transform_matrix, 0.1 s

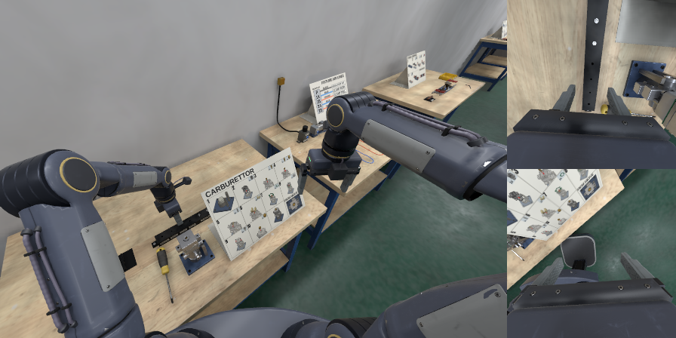R 391 -214 369, 0 0 -100, 0 -100 0, 110. L 507 275 102, 0 0 -100, -84 -55 0, 61. Base. Camera 55 -5 771, 72 -4 -69, -6 -100 0
right matrix: 1.000 -0.001 -0.001 0.391 -0.001 -1.000 0.000 -0.214 -0.001 0.000 -1.000 0.369; gripper: 0.110
left matrix: 0.549 -0.836 0.003 0.507 -0.836 -0.549 -0.005 0.275 0.005 0.000 -1.000 0.102; gripper: 0.061
base: 0.000 0.000 0.000

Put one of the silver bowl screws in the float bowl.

right matrix: 1.000 -0.001 0.000 0.391 -0.001 -1.000 0.000 -0.214 0.000 0.000 -1.000 0.369
left matrix: 0.549 -0.836 0.003 0.511 -0.836 -0.549 -0.004 0.269 0.005 -0.001 -1.000 0.099; gripper: 0.022
